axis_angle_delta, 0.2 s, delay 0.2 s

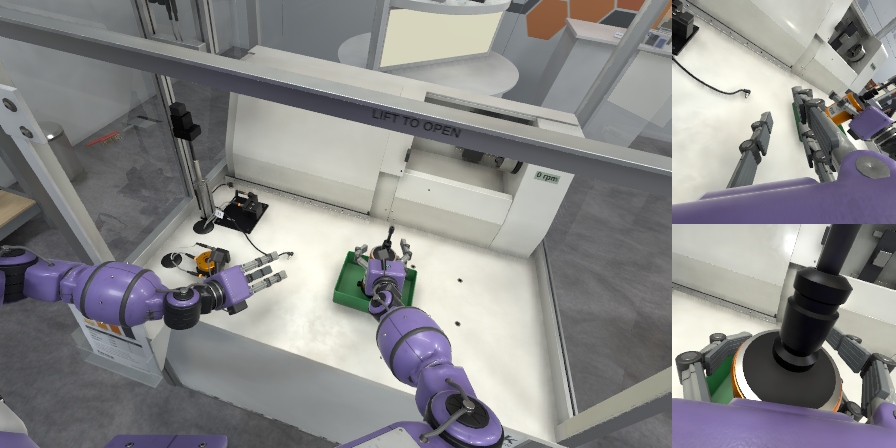R 776 -305 984, 94 20 -26, 21 -98 1, 107. L 595 -41 984, 86 -39 -34, -1 -67 74, 36. Camera 97 -299 1731, 69 14 -71, 29 -95 10

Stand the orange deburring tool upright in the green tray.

right position: -0.2 0.1 0.0; rotation: -0.13 0.97 0.19 0.2; gripper: 10.8
left position: 0.0 0.0 0.1
